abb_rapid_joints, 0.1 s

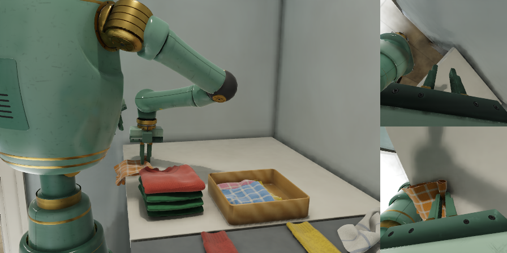R joints 60 35 -100 118 79 -91 -104, 287 -109 818, -4 4 -100, 65 -76 -6, 10. L joints 11 3 -34 121 49 -140 -21, 374 88 887, 30 0 -95, 91 -30 29, 30. Torso joints 381. Base. Camera -654 -786 1222, 86 46 -24, 47 -88 1
T_ROB_R: MoveAbsJ [60.1,34.9,-100.3,117.9,78.9,-91.0,-104.3], vmax, fine, tool0;
T_ROB_R: g_MoveTo 9.9;
T_ROB_L: MoveAbsJ [10.6,3.2,-34.4,120.6,49.0,-139.7,-20.8], vmax, fine, tool0;
T_ROB_L: g_MoveTo 29.8;
Set_torso [380.5];
Set_base [0.0,0.0,0.0];

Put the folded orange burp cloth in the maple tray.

T_ROB_R: MoveAbsJ [61.0,36.5,-99.5,118.5,80.3,-90.2,-106.4], vmax, fine, tool0;
T_ROB_R: g_MoveTo 8.1;
